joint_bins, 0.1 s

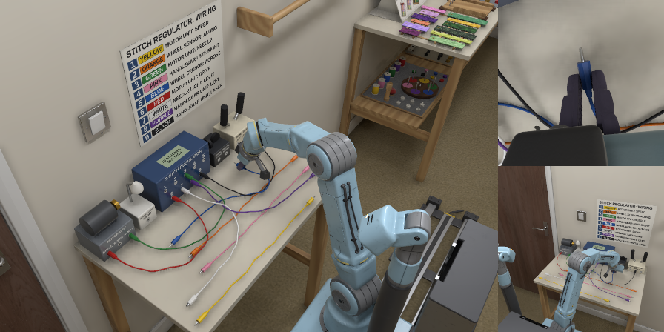R joints 17 18 -3 102 1 44 -37, 573 -153 894, 40 -1 -91, -4 -100 0, 11. Torso joints 310. Base. Camera -134 749 1939, 44 -59 -67, -80 -59 -1

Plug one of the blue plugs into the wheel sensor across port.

128 134 129 121 127 130 127 0 128 128 128 128
